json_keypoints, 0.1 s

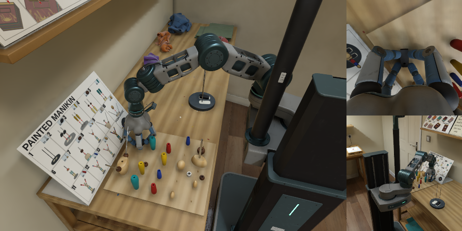R -113 614 28, -4 0 -100, -92 -39 4, 32, tips 0 -24 156, 26 0 157, 0 27 157, -24 0 157. Base. Camera -670 307 758, 70 20 -68, 28 -96 0
{"arm": {"points": [-107.8, 613.9, 147.9, -89.1, 624.4, 27.0, -137.3, 604.2, 29.1], "thumb": [0.0, -24.4, 156.1], "index": [25.5, 0.0, 156.6], "middle": [0.0, 26.9, 156.6], "ring": [-24.2, 0.0, 156.8]}, "base": [0.0, 0.0, 0.000]}

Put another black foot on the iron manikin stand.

{"arm": {"points": [-104.8, 614.0, 151.6, -96.4, 621.7, 30.8, -128.6, 608.1, 32.8], "thumb": [0.0, -19.2, 154.0], "index": [15.0, 0.0, 152.3], "middle": [0.0, 16.0, 152.3], "ring": [-14.0, 0.0, 152.1]}}
